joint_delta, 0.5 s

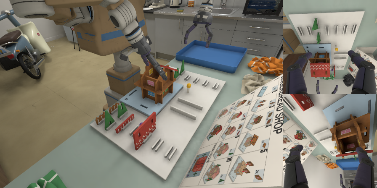R joints 115 48 -104 118 -62 5 12, 425 -209 226, 29 32 -90, -86 50 -10, 126, tips 0 -81 142, 0 81 143. L joints 117 24 -115 87 -57 33 -20, 452 140 231, 0 -34 -94, 100 0 -1, 100, tips 0 59 146, 0 -58 146. Torso joints 515. Base. Camera 736 -660 528, -52 60 -61, 78 62 -7

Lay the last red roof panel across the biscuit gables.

R466625495525525389555500t500500500i500501499 L500499500499500500500499t500500500i500500500 B500500500
